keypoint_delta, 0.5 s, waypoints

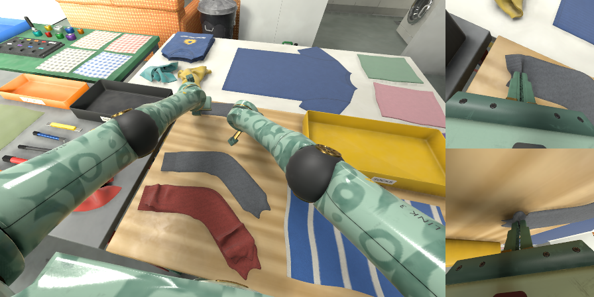R 141 537 515, 40 77 49, -78 0 63, 4. L -97 537 642, 1 76 65, 100 0 -2, 3. Base. Head 10 52. Camera 1406, 0 79 62, 100 0 0

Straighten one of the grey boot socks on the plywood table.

R498451483502501496495501502 L496452482496500499505500499 B500500500
